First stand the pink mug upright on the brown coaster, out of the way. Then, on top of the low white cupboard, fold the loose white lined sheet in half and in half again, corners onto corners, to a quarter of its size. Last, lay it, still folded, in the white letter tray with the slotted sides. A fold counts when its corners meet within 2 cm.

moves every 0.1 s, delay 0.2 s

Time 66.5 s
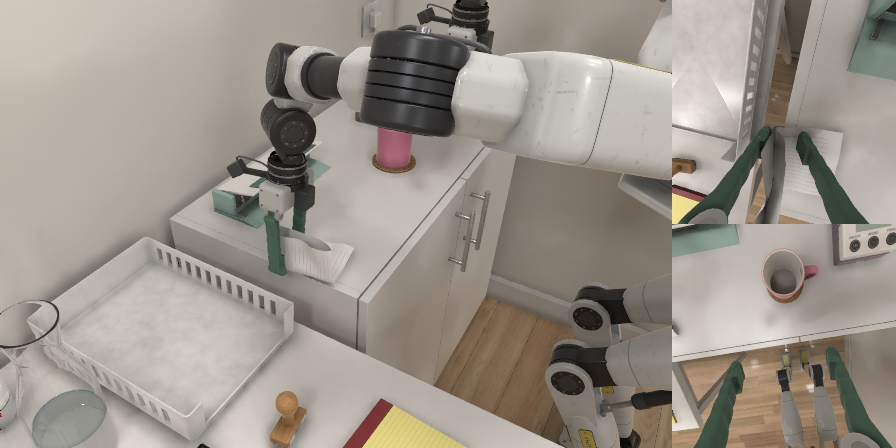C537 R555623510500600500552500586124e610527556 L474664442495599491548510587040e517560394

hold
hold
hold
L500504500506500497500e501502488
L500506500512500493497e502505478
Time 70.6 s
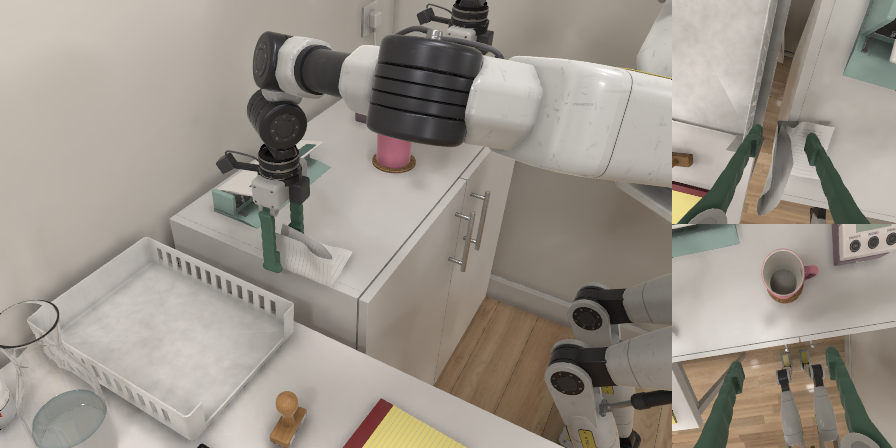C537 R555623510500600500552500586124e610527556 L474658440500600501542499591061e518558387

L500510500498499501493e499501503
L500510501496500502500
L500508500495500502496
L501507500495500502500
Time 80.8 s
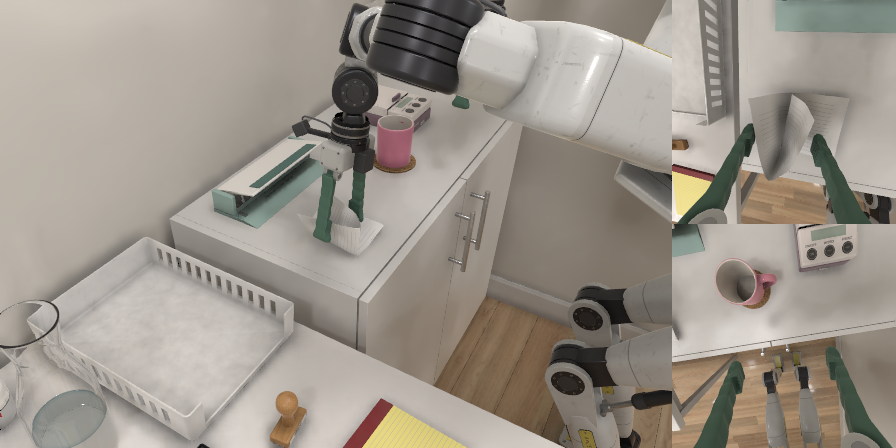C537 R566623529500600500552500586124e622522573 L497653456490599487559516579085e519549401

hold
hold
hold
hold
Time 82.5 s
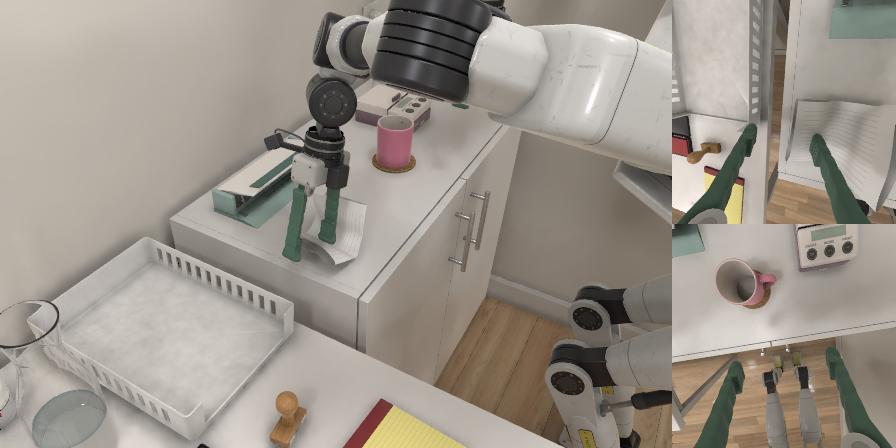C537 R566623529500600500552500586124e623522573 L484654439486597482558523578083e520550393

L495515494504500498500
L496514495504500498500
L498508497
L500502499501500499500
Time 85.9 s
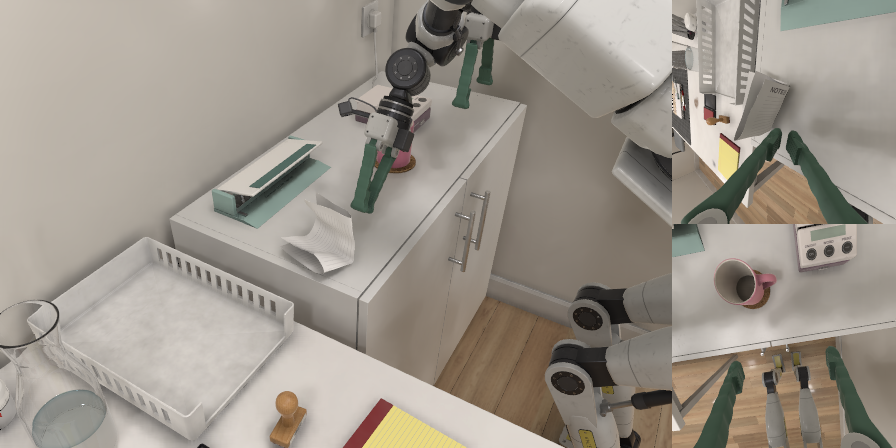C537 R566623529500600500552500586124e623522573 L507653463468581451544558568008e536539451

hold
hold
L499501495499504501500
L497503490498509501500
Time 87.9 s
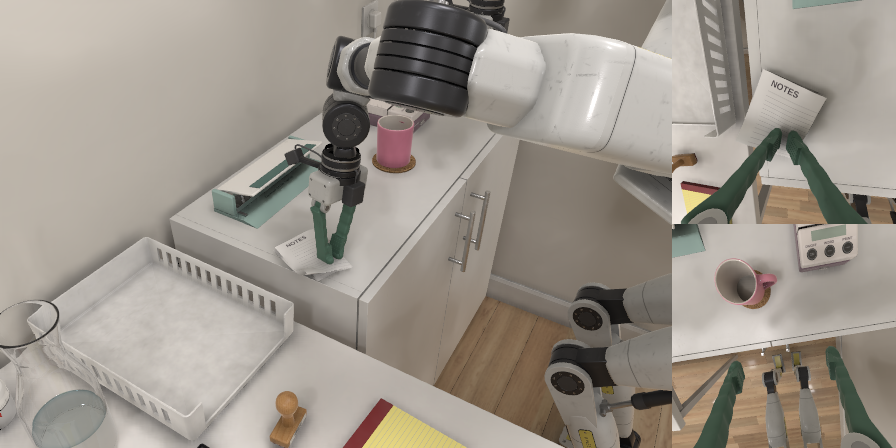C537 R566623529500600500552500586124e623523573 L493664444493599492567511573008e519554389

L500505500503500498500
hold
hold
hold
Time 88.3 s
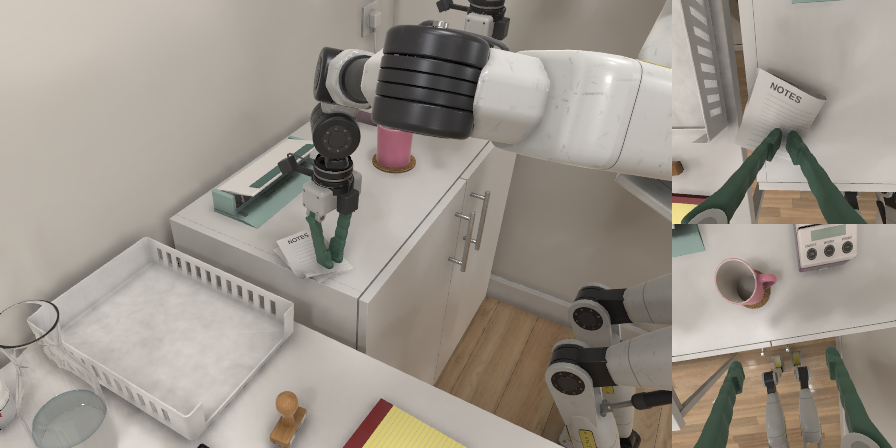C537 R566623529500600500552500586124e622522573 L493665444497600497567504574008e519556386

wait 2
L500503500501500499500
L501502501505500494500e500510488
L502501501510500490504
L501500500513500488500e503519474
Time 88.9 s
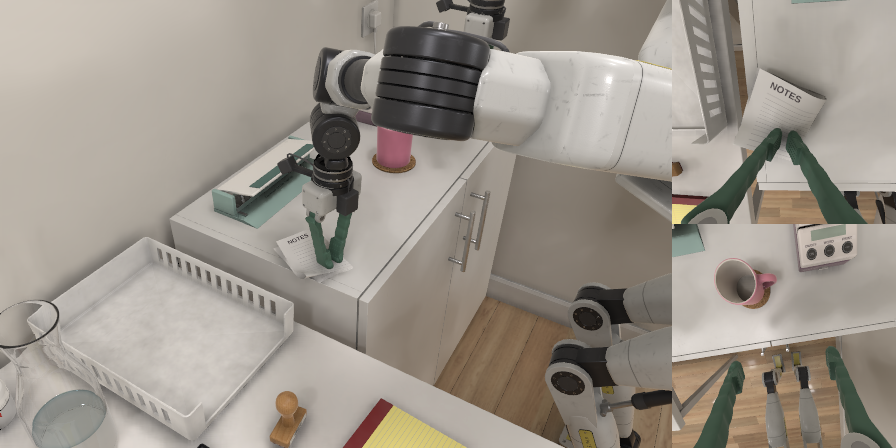C537 R566623529500600500552500586124e622523573 L493665444498600499568502574008e519558383

L501498501513500487508
L502498501512500488500
L502498502510500491515
L503498504
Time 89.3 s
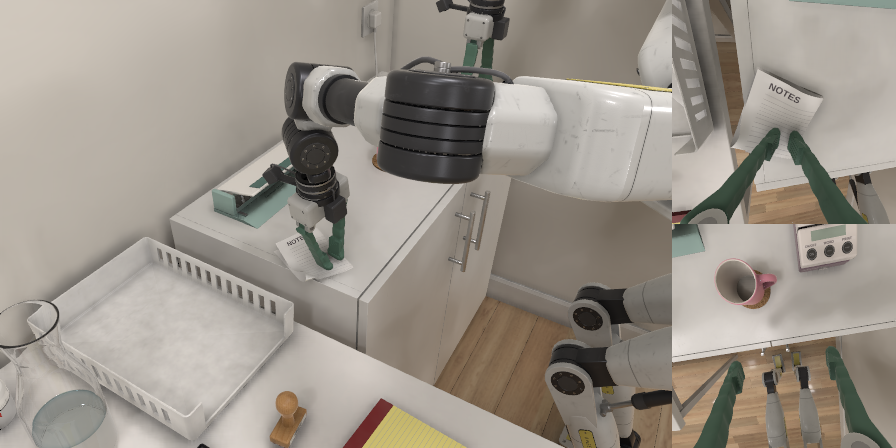C537 R566623529500600500552500586124e623522573 L494664445516597517566477572016e520564374

L505499504499500500517
L506501505495500504500
L505503504493500507507
L503503503491500508500
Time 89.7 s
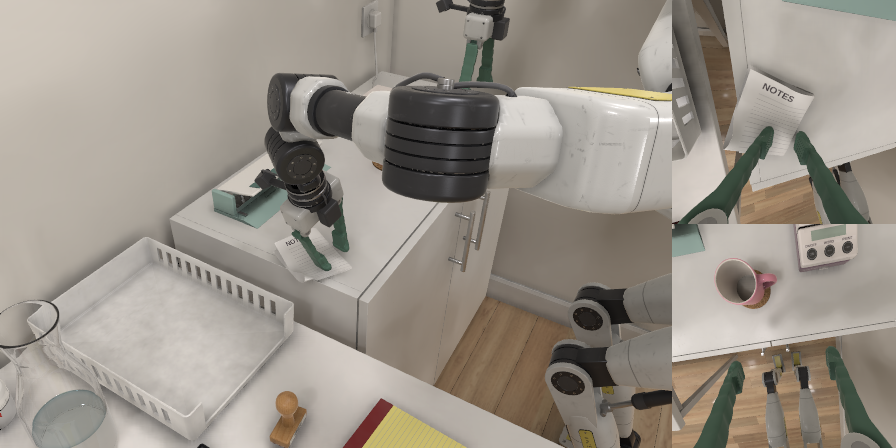C537 R566623529500600500552500586124e622522573 L495663446520595523564469570037e521565373

L502504502489500510500
L502505501487500511500e496486527
L501504500487500511494e496486529
L500501500489500509500
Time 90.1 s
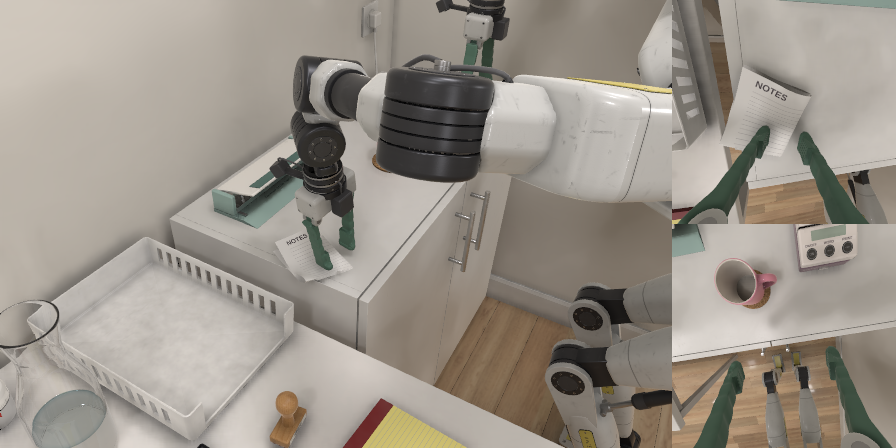C537 R566623529500600500552500586124e622522573 L496664447508599510567487573044e520562378

L500499501492500508488
L501499501492500508500
L501498501492500508494
L501498502493500506500
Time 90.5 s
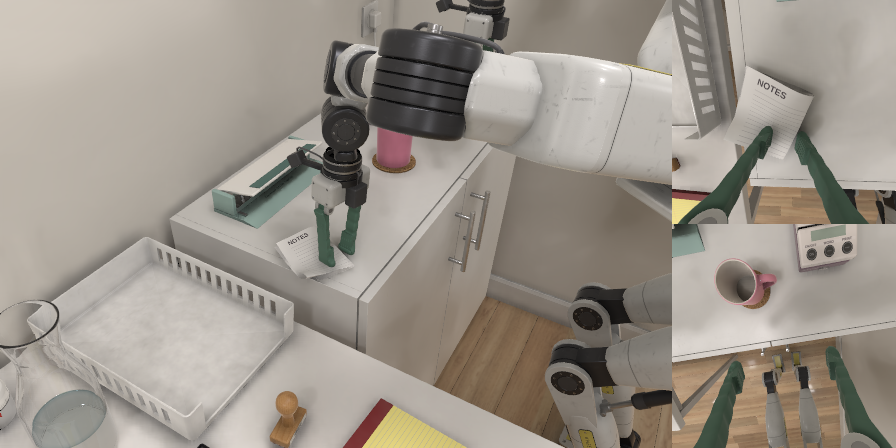C537 R566623529500600500552500586124e622522573 L496664447494600494567508573032e518557389

L501499502495500505500
L501500501497500503500
hold
hold
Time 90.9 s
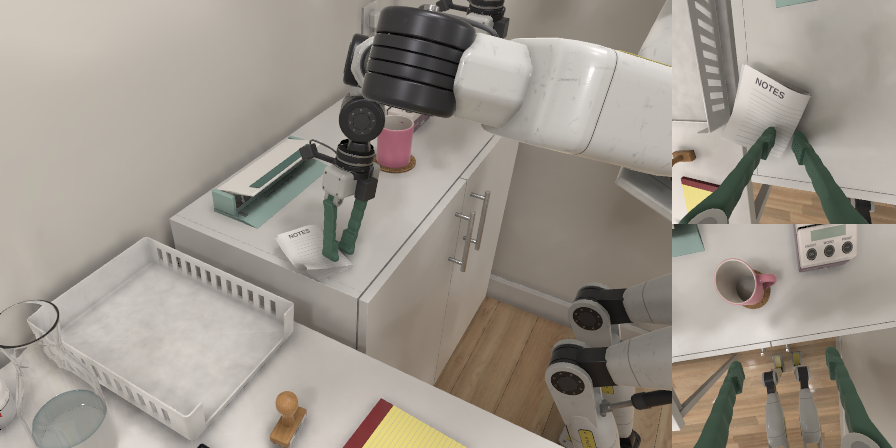C537 R566623529500600500552500586124e622522573 L497664448485598484566522572026e518555398

hold
L502498502495500504500e502491521
L503494504490500509497e506482544
L504491506488500512500e511477555
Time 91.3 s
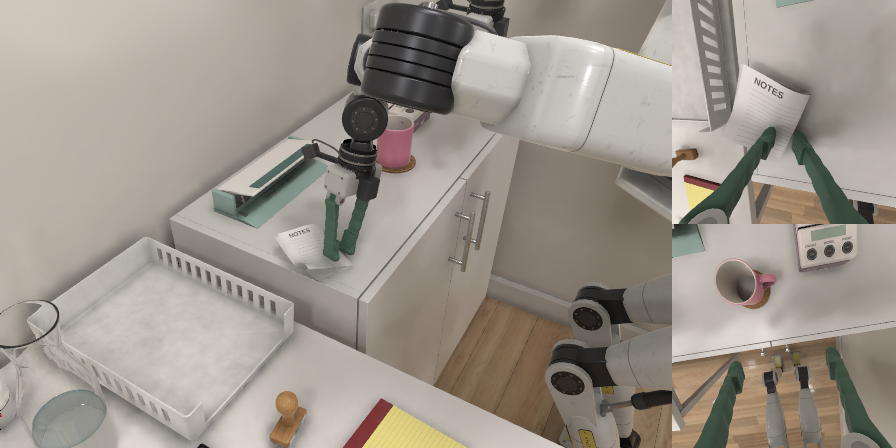C537 R566623529500600500552500586124e623522573 L497663448482596480565527571026e518554402

R501500501 L505492506488500512500e514481557
L506492506489501510495e516484553
L506493507491503508490e517486546
L505494508494505505500e513490531
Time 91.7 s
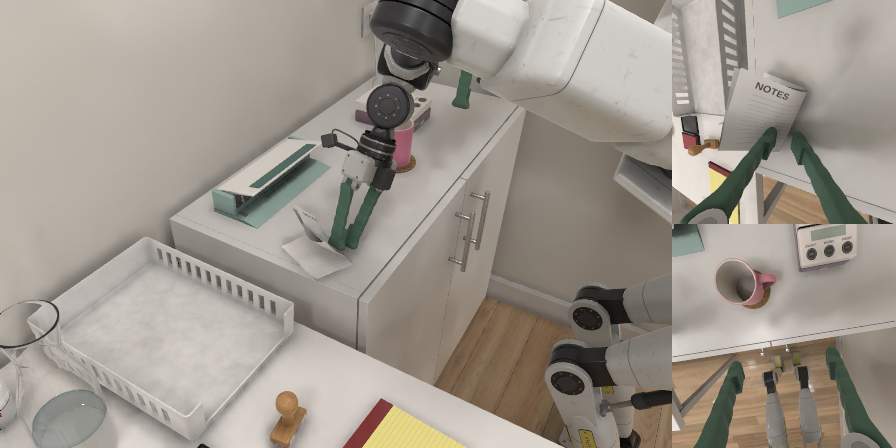C537 R566623529500600500552500586124e623523573 L499660451466587465559549564019e523545425

L505495508497507503497e508495517
L504495507498508502500e505495508
L503495506498508502500e505495507
L502494506498508502500
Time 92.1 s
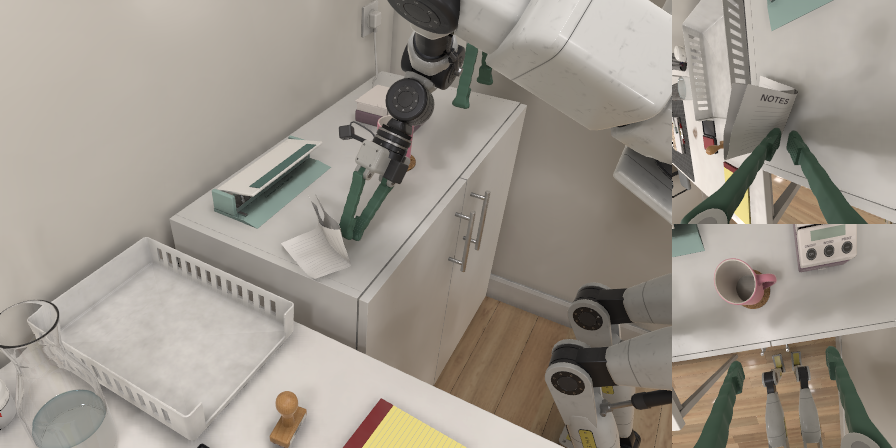C537 R566623529500600500552500586124e623522573 L501658454459583463561556556010e527542434

L502494505498508502500
L502496503499505501500
hold
hold
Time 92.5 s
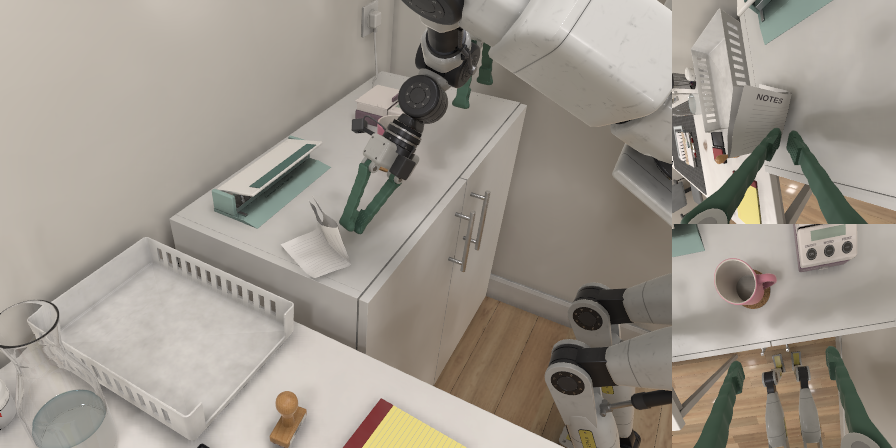C537 R566623529500600500552500586124e623522573 L502655456452581466566559547010e529540437

hold
hold
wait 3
L499499500501500499507
L498492499504500494500
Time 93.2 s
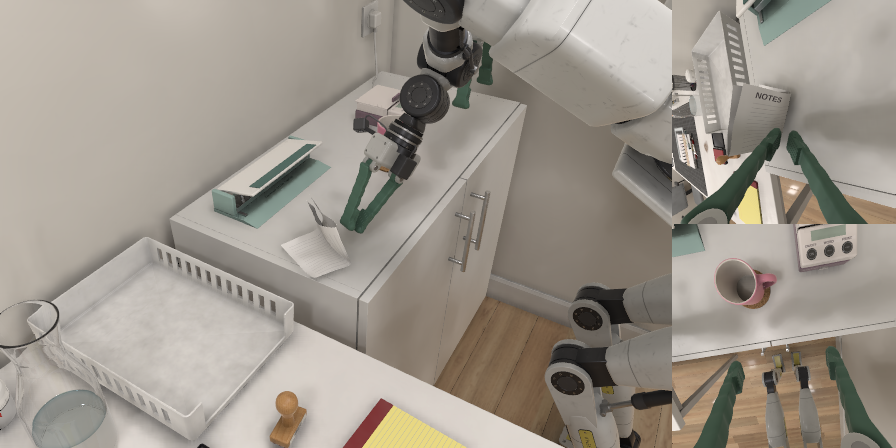C537 R566623529500600500552500586124e623522573 L502655456452581466566559547010e529540437

L498485498508500488513
L497481497511500485500
R500500499 L497480498511500484507
L497480500511500484500
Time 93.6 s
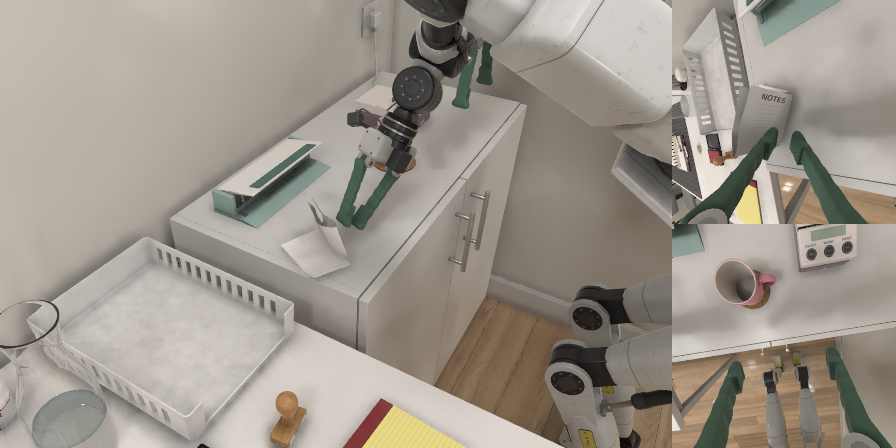C537 R566623530500600500552500586124e623522573 L502652456459587471570550550024e527537426

L498481500511500485508e495506450
L496482498510500485500e495511456
L494485496510500485506
L492488496510500485500e497513467
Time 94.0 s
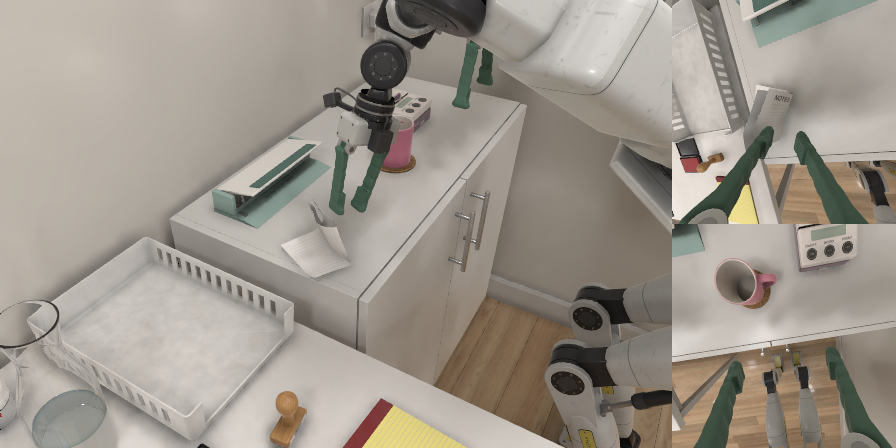C537 R566623529500600500552500586124e623523573 L501643456480597487579524556037e526535403

L491491494510500485505e495519471
L488495492511500484500
L485498489510500484506
L484499489510500485500
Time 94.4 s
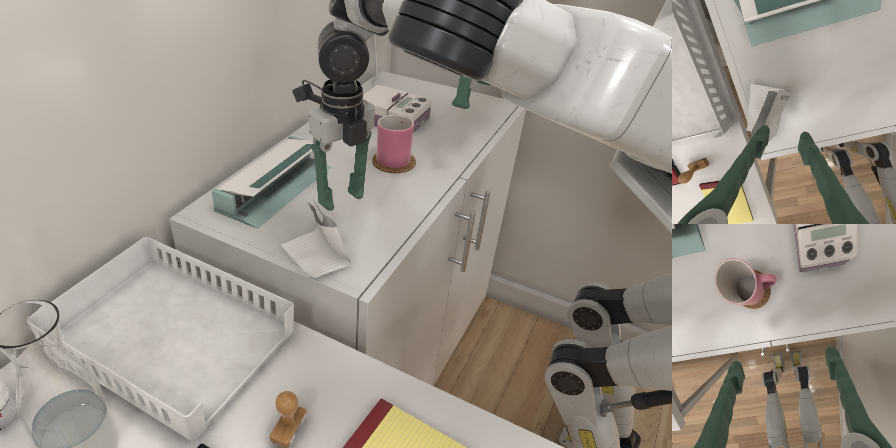C537 R566623529500600500552500586124e623522573 L497637454503600502582497558048e524541388

L485501490510500486503
L488505492509500489500
L493511496506500492500
L501518501503500495500
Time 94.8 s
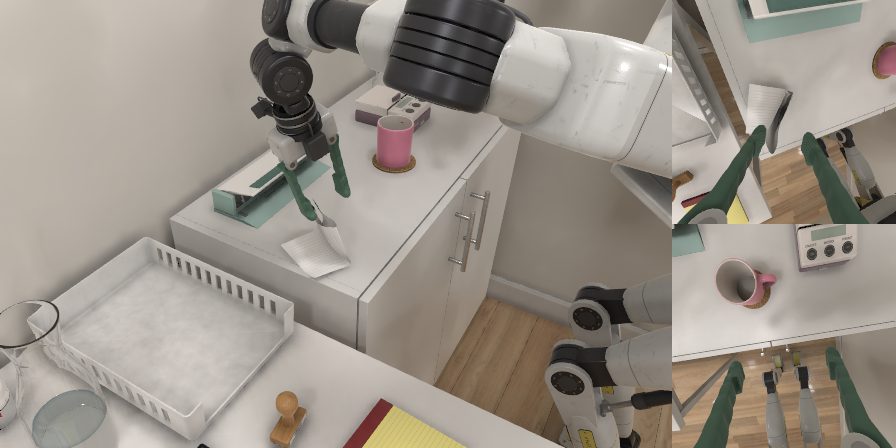C537 R566623529500600500552500586124e623522573 L491637449525595518578469555056e522547384

L507523505
L510526507
L510526507
L509526506
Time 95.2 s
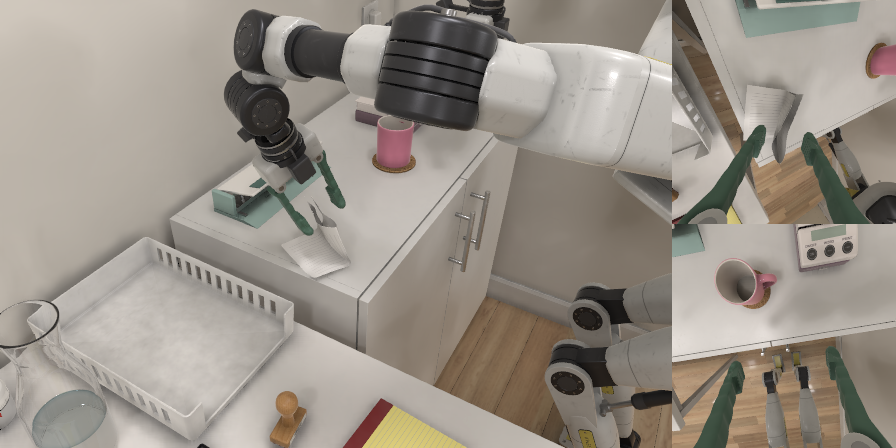C537 R566623529500600500552500586124e623523573 L491644449533591524575459553056e520553384

L509524505
L506515504
hold
hold
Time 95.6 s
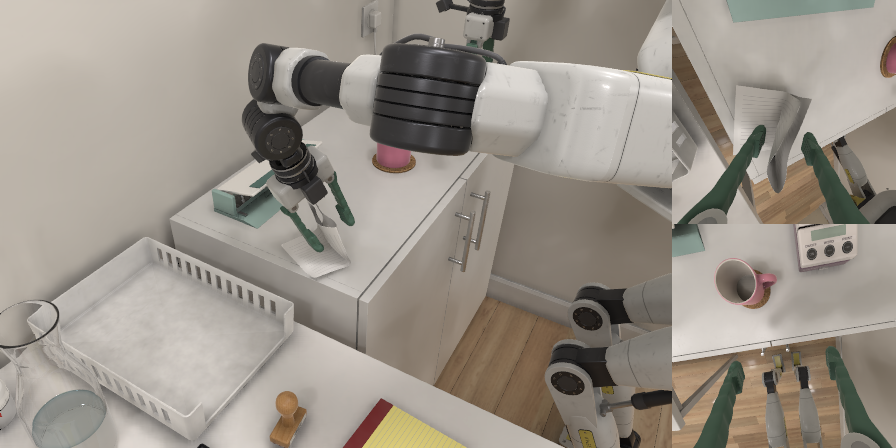C537 R566623529500600500552500586124e623523573 L495655451533591523575459553056e519560383

hold
L499501501500500500484
L499502502500500500468
L499502502
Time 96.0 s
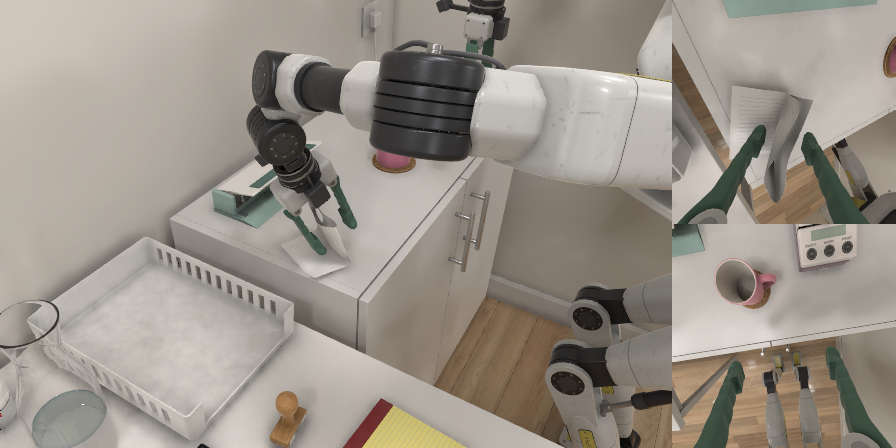C537 R566623529500600500552500586124e623523573 L495656452533591523575460553056e518561383

L499501502500500500460
L499501502
L500501502500500500479
L500501502
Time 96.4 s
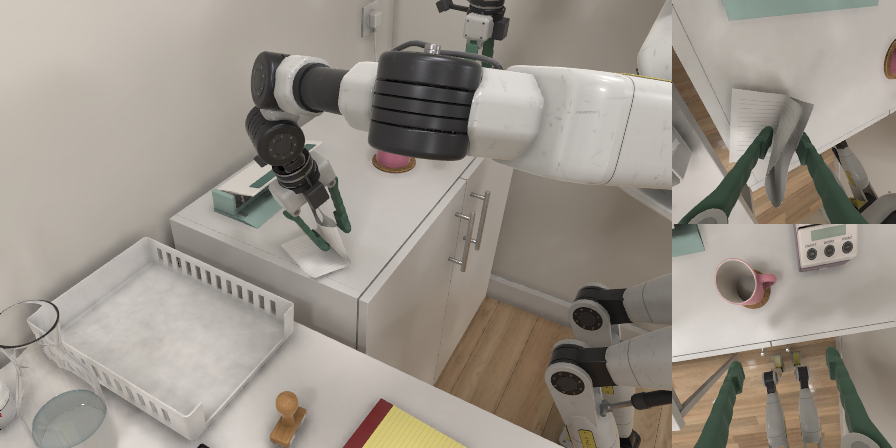C537 R566623529500600500552500586124e623523573 L495657453533591524575459553027e518561384

L499501502
L499501502500500500495
hold
L500500501500499501500
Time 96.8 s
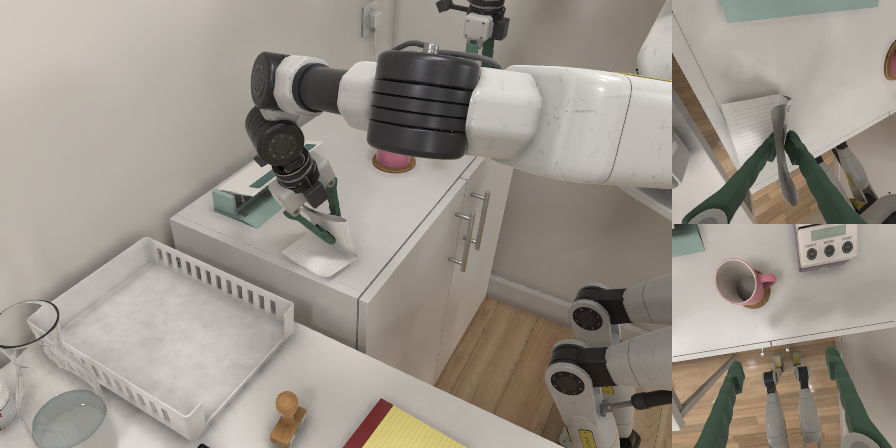C537 R566623529500600500552500586124e623523573 L494658454533591523575459553003e518561385

L501500501499499502500
L501500502496497504500
L501499504494495506500
L502499505492493509500e502490504
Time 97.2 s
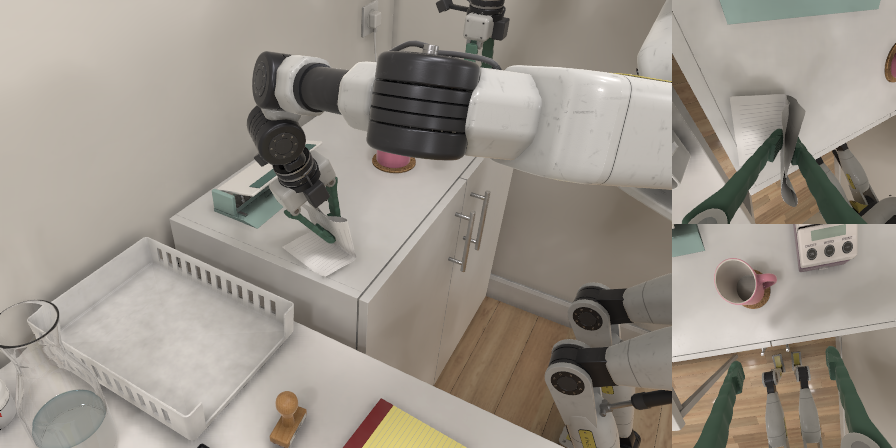C537 R566623529500600500552500586124e623523573 L495658454532592523575461554001e518561384

L503499505490491510500
L503499506489490511500
L503499506489490511500
L503500506490490511500
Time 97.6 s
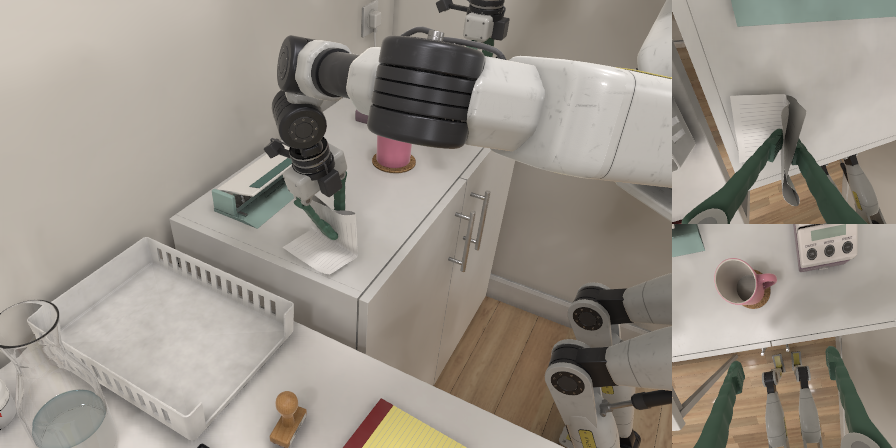C537 R566623529500600500552500586124e623522573 L495658456519597515572476565001e518558386

L503500506490490511500
L503500506490491510500
L503501506490492509500
L504505506493495506500
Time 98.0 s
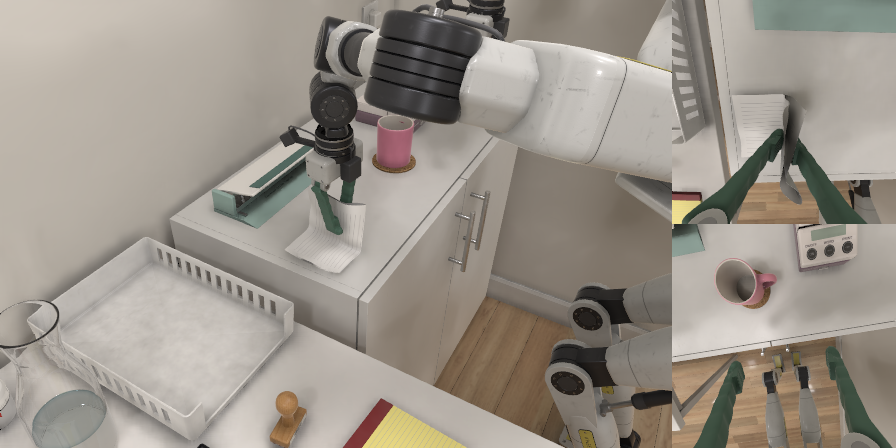C537 R566623529500600500552500586124e622522573 L497657459501600501563499577001e518554394

L505509506
L504510505501500499500
L503508504503501497500
L502506503506500495500
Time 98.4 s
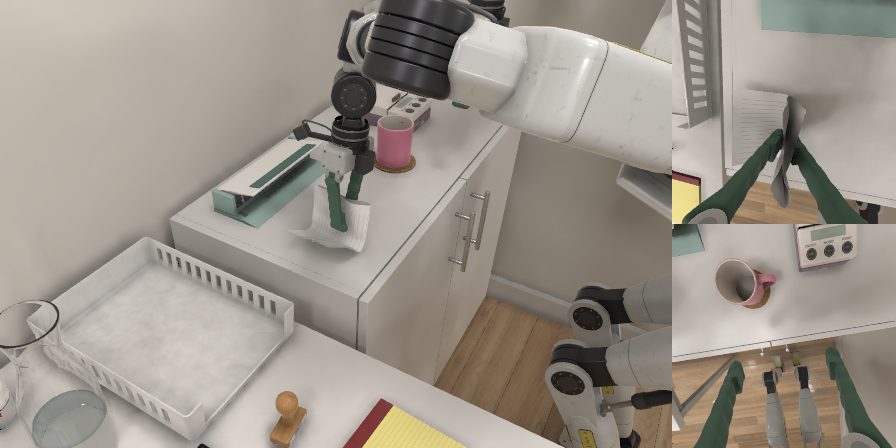C537 R566623529500600500552500586124e622522573 L498659461493599490556512582001e518553405

L502504503508500495500
L501502501506500496500
hold
L500500501501500500500
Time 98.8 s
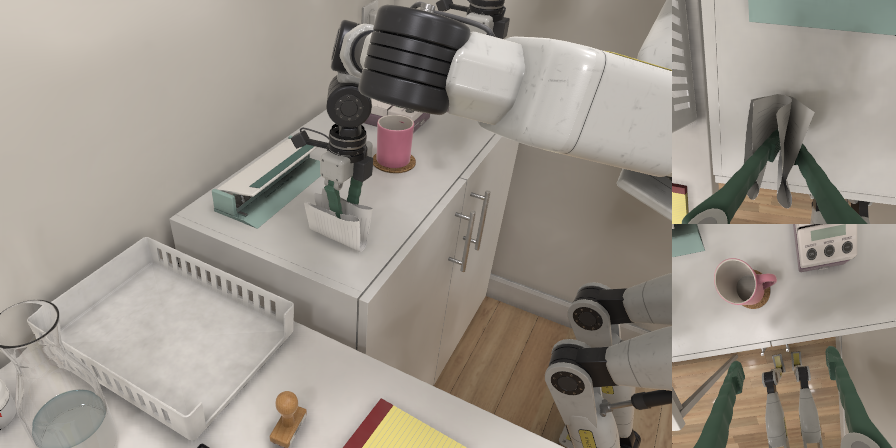C537 R566623529500600500552500586124e623522573 L499662463498600498557503582002e517556400

hold
hold
L499501499506500495500e501502485
L499501499513500490500
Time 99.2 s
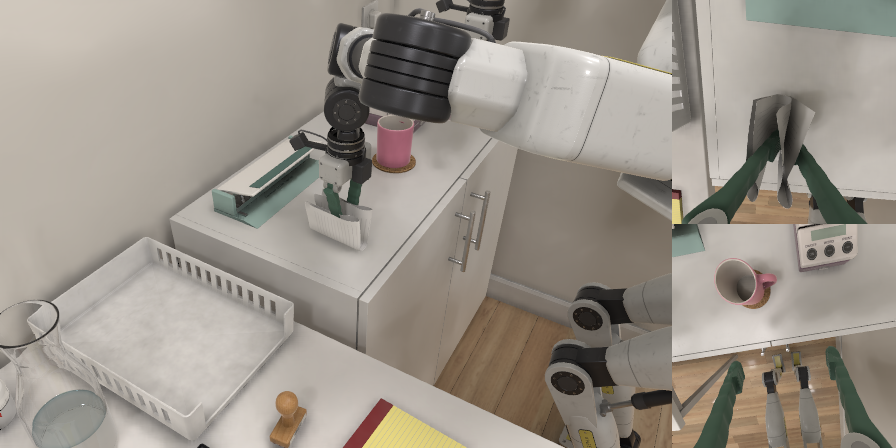C537 R566623529500600500552500586124e622522573 L499662463499600500557500582002e517557398

L499501498516500488500
L499501498516500489500
L499501499516500489500
L499502499516500488500
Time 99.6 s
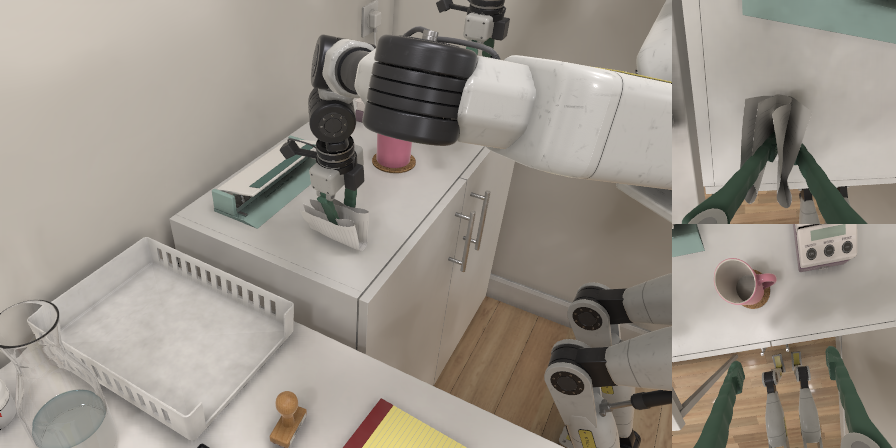C537 R566623529500600500552500586124e623523573 L499662463511598515557482580002e517560388

L499502498516500488500
L499502498516500489500
L500502499516500489500
L500502500515500489500
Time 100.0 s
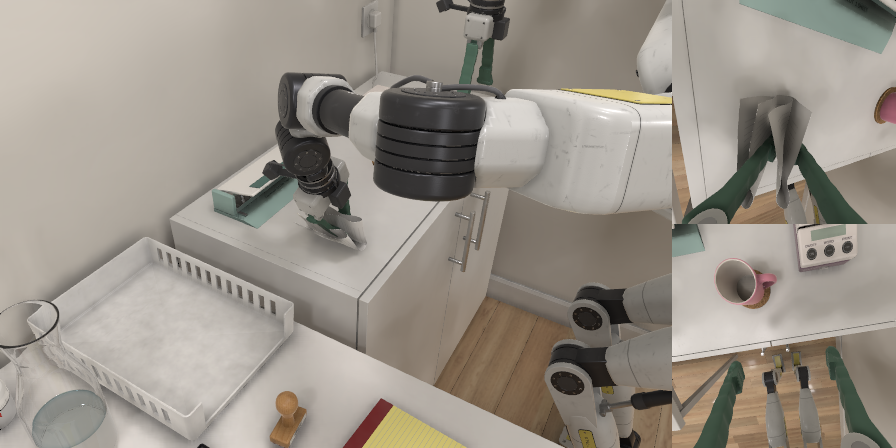C537 R566623529500600500552500586124e623523573 L499662462526589537551455573002e519568375

L500503500514500489500
L500503499514500489500
L499503499514500490500
L499502499513499491500
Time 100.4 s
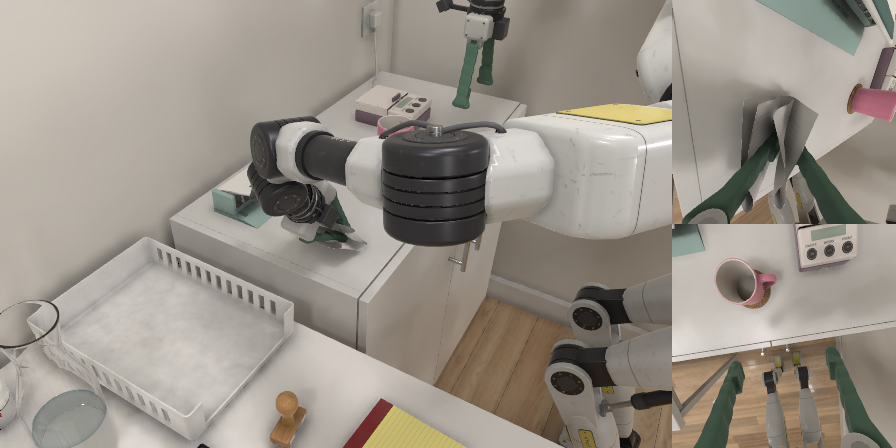C537 R566623529500600500552500586124e623523573 L499663462539574555543433560001e521577369

L500502499508499494500
hold
hold
hold
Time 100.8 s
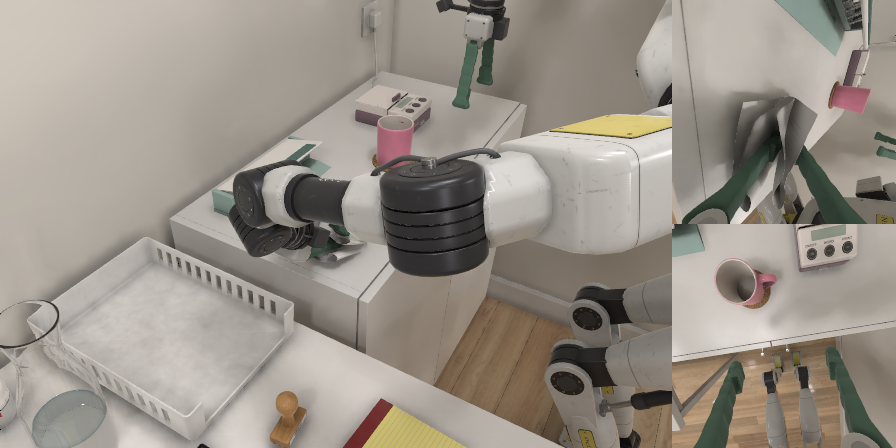C537 R566623529500600500552500586124e623523573 L498663461547558567533418547002e521584367

hold
hold
hold
L500500500497500501500e498492503
L500498500495500503500
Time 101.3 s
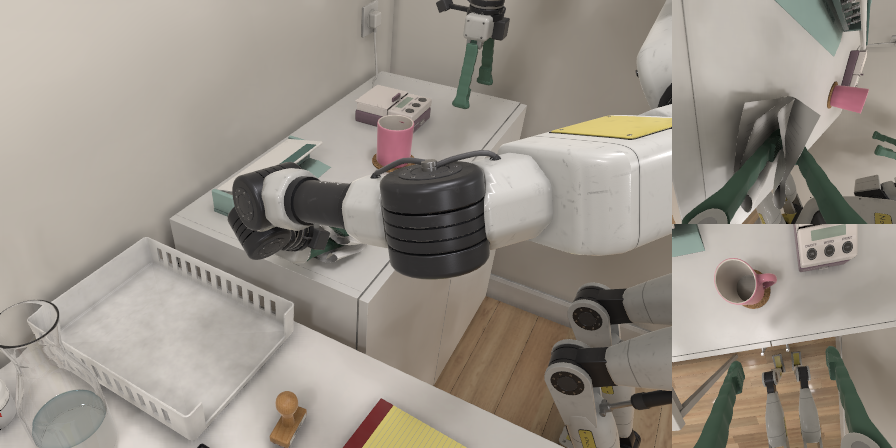C537 R566623529500600500552500586124e623523573 L498663461547557567533418547002e521584367

L500497500492500506500
L500497500491500507500
L500496500488500508500
L500496500487500509510
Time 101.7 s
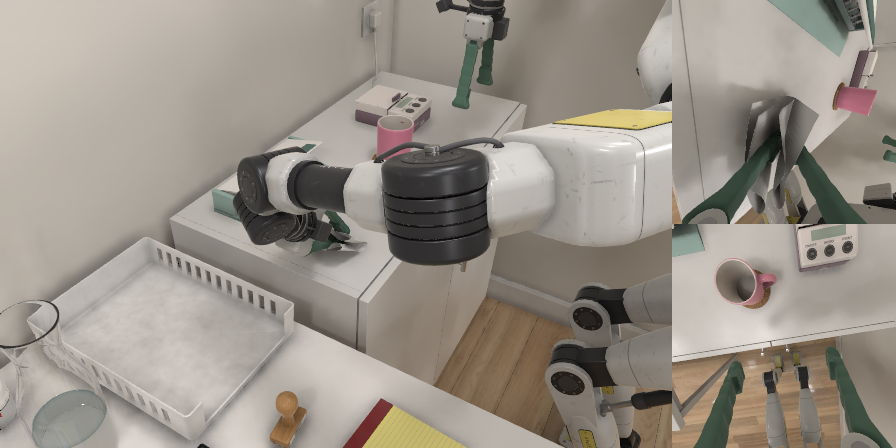C537 R566623529500600500552500586124e622522573 L498662461542567561539426555001e521578367

L500495500490501507508
L501494500495501503519
L501493501498500501500
L500492501499500500516
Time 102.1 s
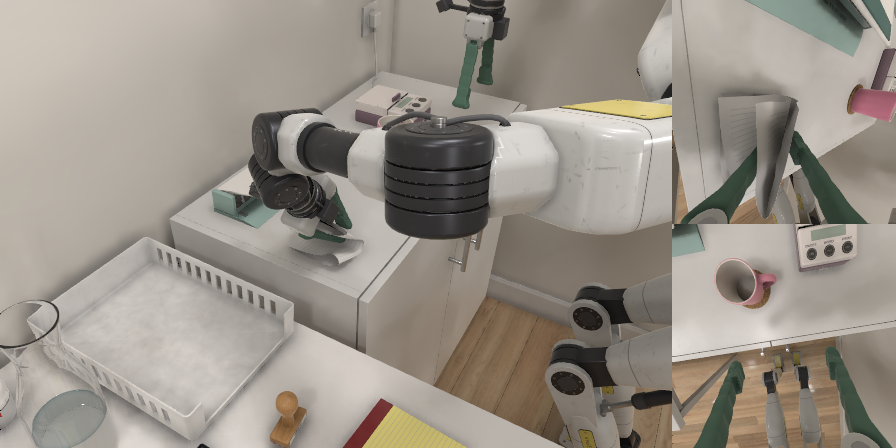C537 R566623529500600500552500586124e622522573 L498660461535578551545438564012e521573369

L498489497
L495486494500500500510
L493483491
L493481489
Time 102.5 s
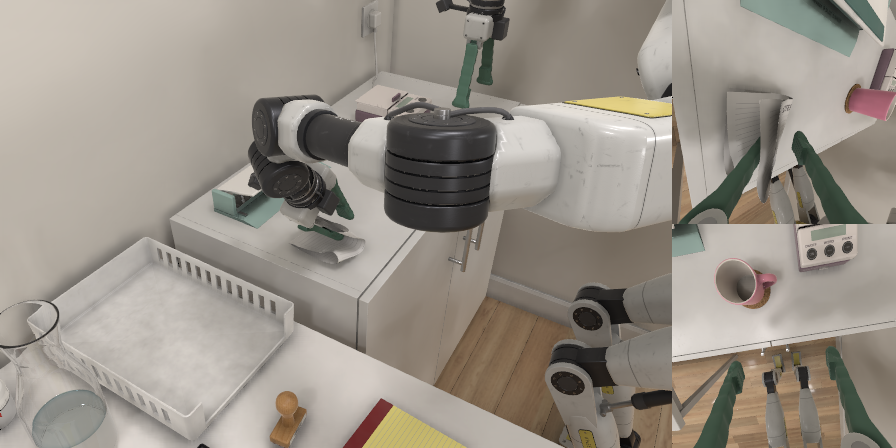C537 R566623529500600500552500586124e622522573 L498656460535579550545439565028e521571369

L492480488
L491481489
L492482491
L492485492499500501500
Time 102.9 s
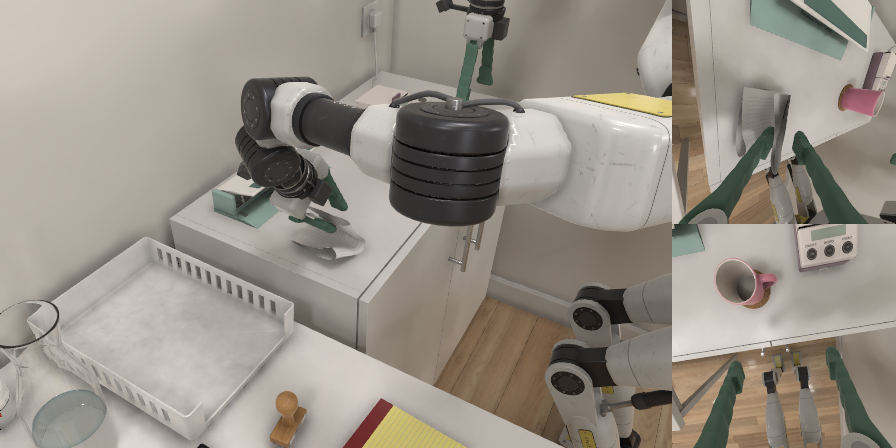C537 R566623529500600500552500586124e623522573 L494648456535579551545438565028e522567367

L494491496494501504500
L496497500488501508497
L497501503485500510500e498479518
R500500501 L497502504485500511494
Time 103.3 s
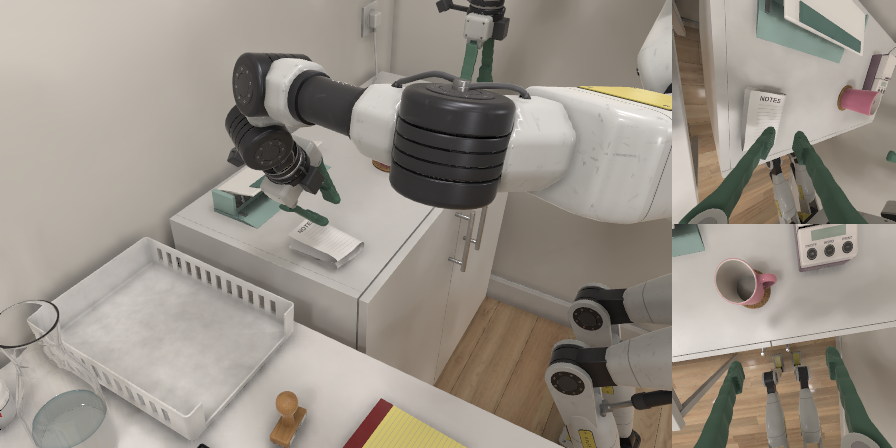C537 R566623529500600500552500586124e623522573 L491642453532583546548444568028e523563368

L497502504485500511500
L497502503485500511497
L497503504485500511500
L497502504485500511497
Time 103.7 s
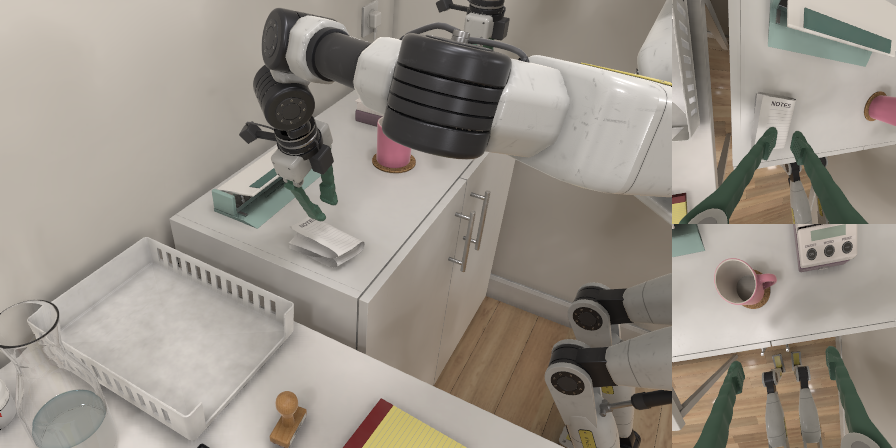C537 R566623529500600500552500586124e623523573 L490643454518595526555469578020e522555377

L497502504485500510500
L497501504485500510500
L497502504485500511500
L497502504485500511495e503486543
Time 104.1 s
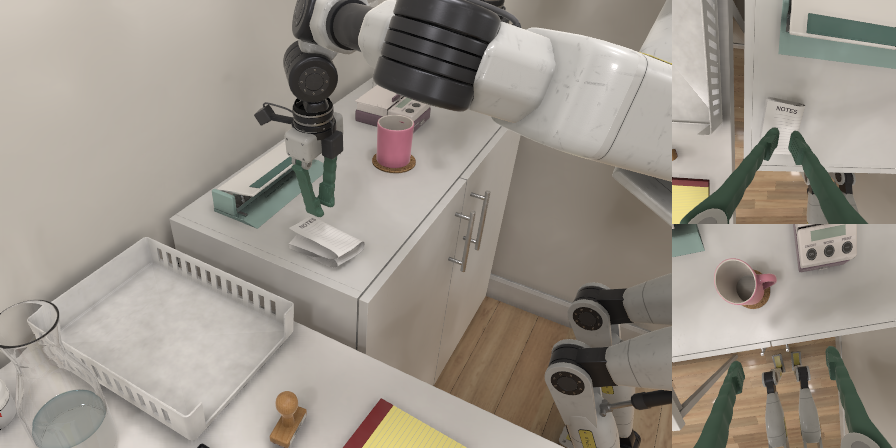C537 R566623529500600500552500586124e623523573 L489644456503600504557495582016e521549390

L497501504485500511500
L496500504486500510500e507488543
L498500502491500506500
hold
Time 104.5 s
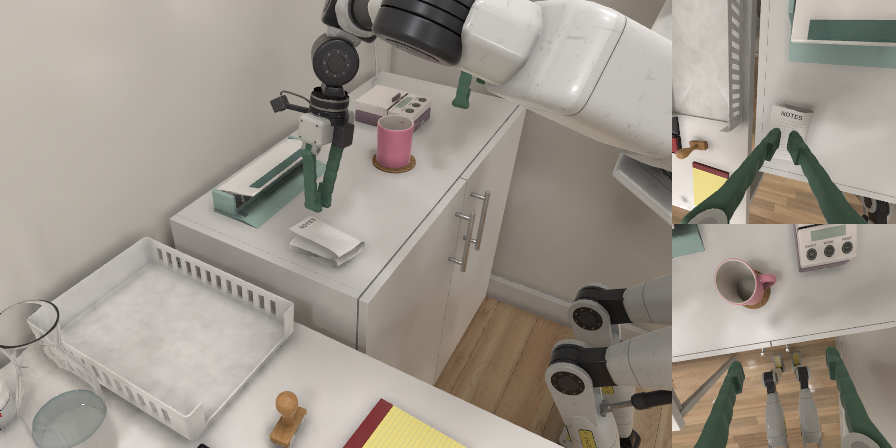C537 R566623529500600500552500586124e622522573 L487645458487597482556522580011e521543408

hold
R500500499
L502501500501500500512
L511505497504500497500
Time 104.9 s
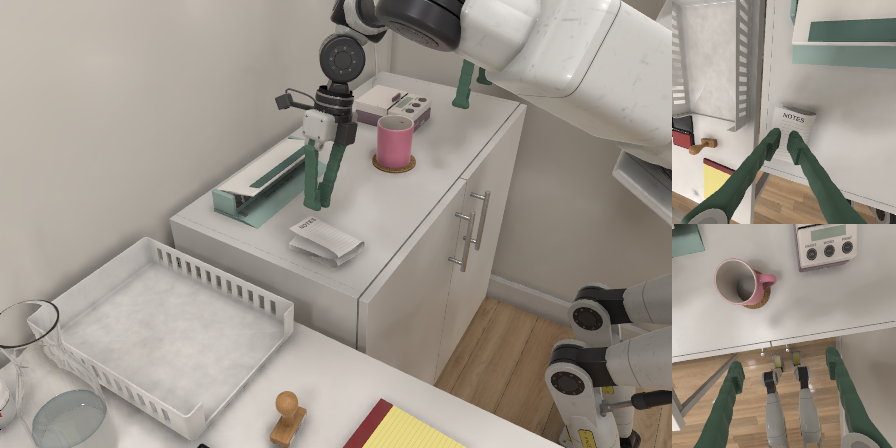C537 R566623529500600500552500586124e623522573 L487645458484596477555528578011e523542415

L521509493507500494524
L525511491509500493500
L526511491509500494521
L521513493507500495500
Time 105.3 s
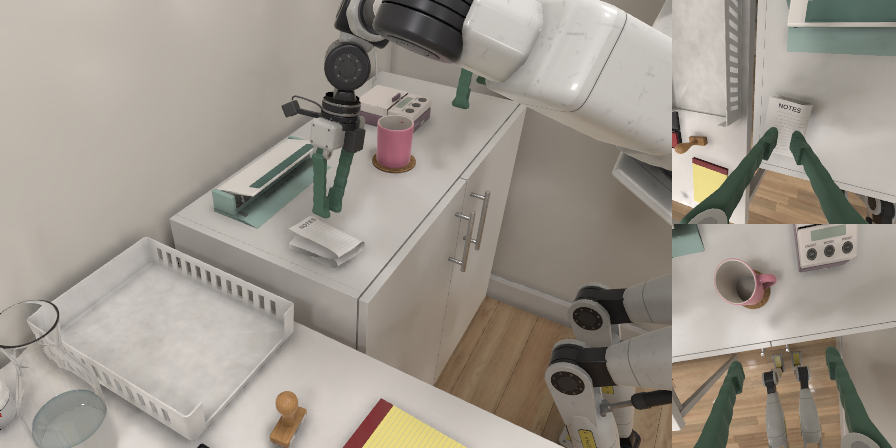C537 R566623529500600500552500586124e622523573 L493647456489598484556520580026e522543408

L515515495505500496500
L507517496501500499500e498507495
L501518496498500501500e498504506
L497516497500500499500e497508499
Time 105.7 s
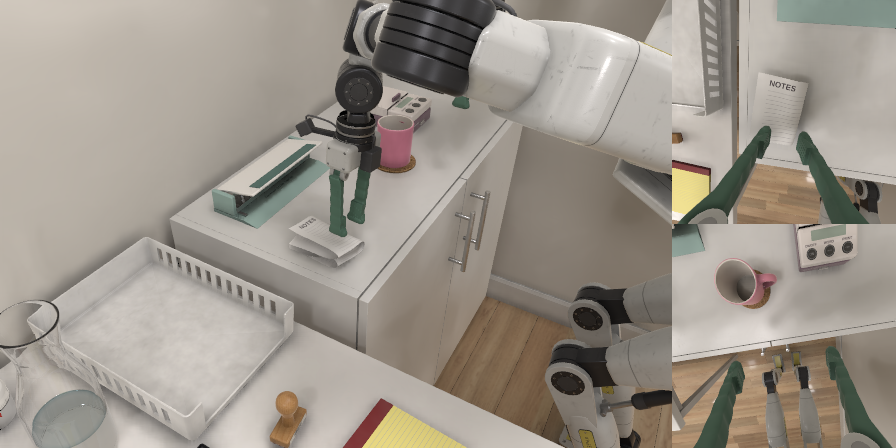C537 R566623529500600500552500586124e622523573 L501653454494600493557509582041e520547395

L496513495503500497500
L495512492505500497500
L495511492504500498500
L495509494503500498500
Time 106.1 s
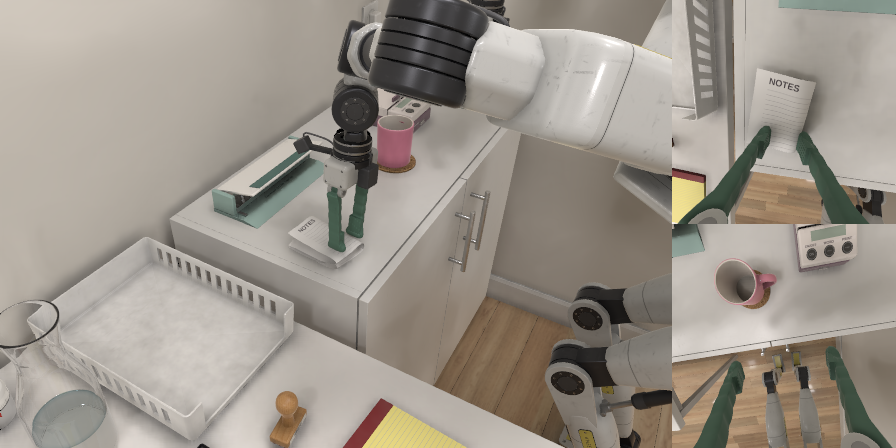C537 R566623529500600500552500586124e622523573 L500660452496600494557507582041e519551394

L496508496503500498500e499511489
L498508496e498513489
L498507497502500499500e498513490
L498504499
